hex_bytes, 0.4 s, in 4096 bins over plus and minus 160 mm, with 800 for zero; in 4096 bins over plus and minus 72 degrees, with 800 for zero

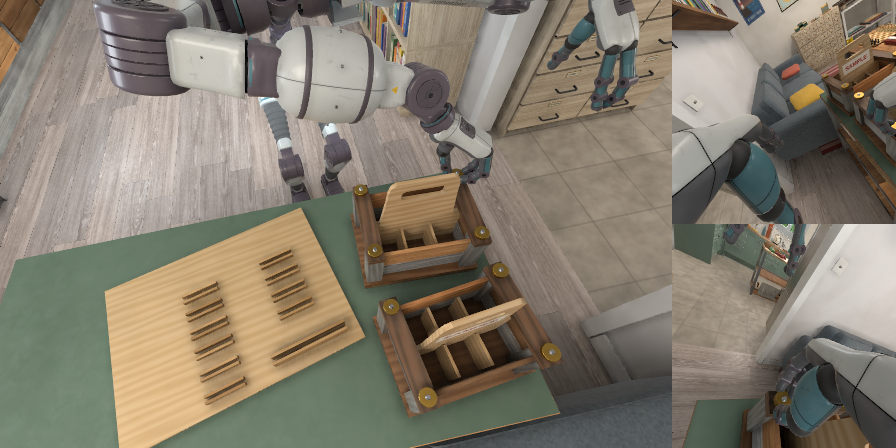R 238 612 484, 0 100 1, 95 0 -32, 17, tips 21 39 153, 33 78 154, 8 76 153. L 477 477 605, 1 100 0, -34 0 94, 119, tips 21 14 152, 30 -130 154, 6 -130 154. Camera 1523, -6 86 50, 100 7 0

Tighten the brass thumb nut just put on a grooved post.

80680D7E87FE8017D6D767CF6598A18248DD84A8028BA84E7FC8048008008007FF000800800800800800800800800800
